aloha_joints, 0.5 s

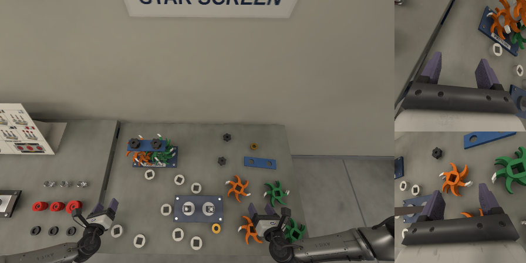R joints 32 57 -123 121 -49 -75 -46, 213 -261 145, 77 12 -63, -1 -98 -21, 67. L joints 1 67 -84 105 -60 -57 -28, 224 402 99, 81 4 -59, 23 -94 25, 67. Torso joints 592. Base. Head 0 66. Camera 219 0 918, 41 0 -91, 0 -100 0
[0.013, 1.173, -1.459, 1.826, -1.054, -1.003, -0.489, 0.71, 0.557, 1.000, -2.139, 2.113, -0.861, -1.304, -0.799, 0.71, 0.592, 0.000, 0.000, 0.000, 0.002, 1.152]

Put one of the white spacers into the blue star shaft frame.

[-0.179, 1.009, -1.502, 1.727, -1.199, -1.396, -0.648, 0.71, 0.267, 0.816, -2.090, 1.881, -1.071, -1.653, -0.868, 0.71, 0.593, 0.000, 0.000, 0.000, 0.003, 1.152]
